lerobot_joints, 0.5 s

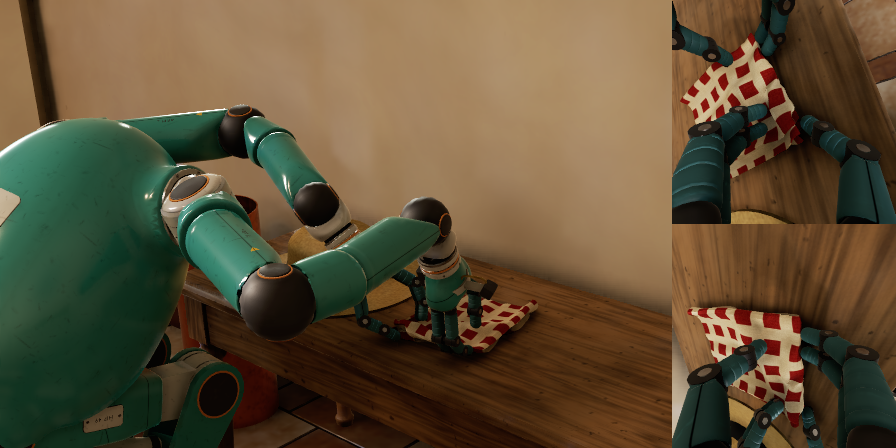R joints -23 66 69 128 -93 67 0, 418 -497 492, 41 7 -91, -89 -19 -42, 36, tips 0 -27 145, 12 26 147, -12 26 146. L joints 148 -5 -89 77 -114 55 -80, 392 -390 488, 24 -54 -81, -85 29 -44, 35, tips 0 27 145, 12 -26 146, -12 -26 147. Torso joints 21. Camera -741 -1545 1243, 62 71 -34, 73 -68 -8
{"right_j1.pos": -23.1, "right_j2.pos": 66.1, "right_j3.pos": 69.1, "right_j4.pos": 127.8, "right_j5.pos": -93.1, "right_j6.pos": 67.2, "right_j7.pos": 0.2, "right_grip.pos": 28, "right_thumb_x.pos": 0.0, "right_thumb_y.pos": -27.1, "right_thumb_z.pos": 145.3, "right_index_x.pos": 11.5, "right_index_y.pos": 25.7, "right_index_z.pos": 146.7, "right_middle_x.pos": -11.5, "right_middle_y.pos": 26.0, "right_middle_z.pos": 146.5, "left_j1.pos": 147.8, "left_j2.pos": -4.8, "left_j3.pos": -89.2, "left_j4.pos": 77.1, "left_j5.pos": -114.4, "left_j6.pos": 55.1, "left_j7.pos": -79.8, "left_grip.pos": 28, "left_thumb_x.pos": 0.0, "left_thumb_y.pos": 26.7, "left_thumb_z.pos": 145.2, "left_index_x.pos": 11.5, "left_index_y.pos": -25.9, "left_index_z.pos": 146.5, "left_middle_x.pos": -11.5, "left_middle_y.pos": -25.6, "left_middle_z.pos": 146.6, "t1.pos": 20.9}

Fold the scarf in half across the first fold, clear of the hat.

{"right_j1.pos": -24.9, "right_j2.pos": 65.8, "right_j3.pos": 75.4, "right_j4.pos": 128.2, "right_j5.pos": -89.3, "right_j6.pos": 70.8, "right_j7.pos": -1.3, "right_grip.pos": 29, "right_thumb_x.pos": 0.0, "right_thumb_y.pos": -27.8, "right_thumb_z.pos": 145.6, "right_index_x.pos": 11.5, "right_index_y.pos": 25.8, "right_index_z.pos": 146.6, "right_middle_x.pos": -11.5, "right_middle_y.pos": 26.2, "right_middle_z.pos": 147.0, "left_j1.pos": 150.2, "left_j2.pos": -2.5, "left_j3.pos": -87.6, "left_j4.pos": 80.2, "left_j5.pos": -111.9, "left_j6.pos": 57.0, "left_j7.pos": -77.4, "left_grip.pos": 36, "left_thumb_x.pos": 0.0, "left_thumb_y.pos": 35.3, "left_thumb_z.pos": 147.0, "left_index_x.pos": 11.5, "left_index_y.pos": -25.3, "left_index_z.pos": 146.3, "left_middle_x.pos": -11.5, "left_middle_y.pos": -25.7, "left_middle_z.pos": 146.5, "t1.pos": 21.6}
